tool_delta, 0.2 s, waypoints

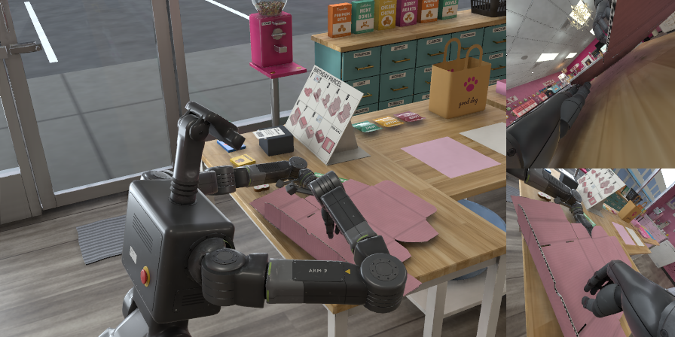R 174 879 1340, 0 100 0, 38 0 92, 9, tips 15 34 125, 21 57 126, 4 59 125, -12 56 122, -28 62 109. L 212 1012 1630, 35 82 -45, -50 57 65, 29, tips 56 -104 74, 27 -144 97, 4 -151 105, -17 -142 101, -40 -123 85. Base. Camera 1738, -2 45 89, 100 5 0

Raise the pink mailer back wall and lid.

R490502506500500485491t500505500i500494500m500495500r500495499l500496500 L500500500500500500502t500500500i500499499m500497496r499497496l500500500 B500500500
